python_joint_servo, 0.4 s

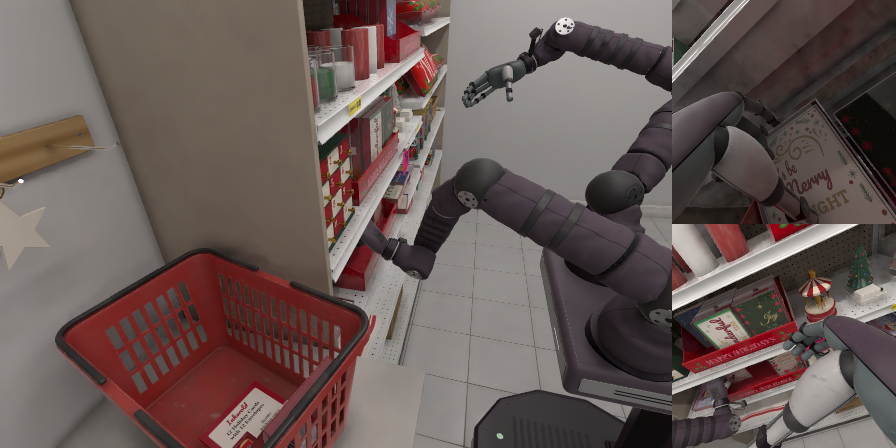R joints -33 -46 -33 108 -14 59 35, 370 -422 441, 30 76 -57, 90 -42 -9, 114, tips 15 -24 137, 21 109 141, 4 109 141, -13 110 136, -28 111 118. L joints -25 71 5 91 15 -98 -32, 745 -67 138, 98 2 -21, -21 -1 -98, 72, tips 14 17 140, 15 -103 140, 6 -35 80, -9 -32 70, -22 -32 62. Torso joints 530. Camera 391 808 694, 33 -81 -49, -94 -33 -8
right.servo_j([-0.578, -0.804, -0.584, 1.891, -0.237, 1.025, 0.608])
right.gripper.move(0.114)
right.move_thumb(0.015, -0.024, 0.137)
right.move_index(0.021, 0.109, 0.141)
right.move_middle(0.004, 0.109, 0.141)
right.move_ring(-0.013, 0.110, 0.136)
right.move_little(-0.028, 0.111, 0.118)
left.servo_j([-0.430, 1.237, 0.089, 1.592, 0.258, -1.703, -0.554])
left.gripper.move(0.072)
left.move_thumb(0.014, 0.017, 0.140)
left.move_index(0.015, -0.103, 0.140)
left.move_middle(0.006, -0.035, 0.080)
left.move_ring(-0.009, -0.032, 0.070)
left.move_little(-0.022, -0.032, 0.062)
torso.move(0.530)

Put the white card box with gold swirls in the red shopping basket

left.servo_j([-0.448, 1.218, 0.095, 1.676, 0.280, -1.769, -0.546])
left.gripper.move(0.070)
left.move_thumb(0.015, 0.017, 0.140)
left.move_index(0.016, -0.101, 0.141)
left.move_ring(-0.009, -0.033, 0.070)
left.move_little(-0.022, -0.032, 0.061)
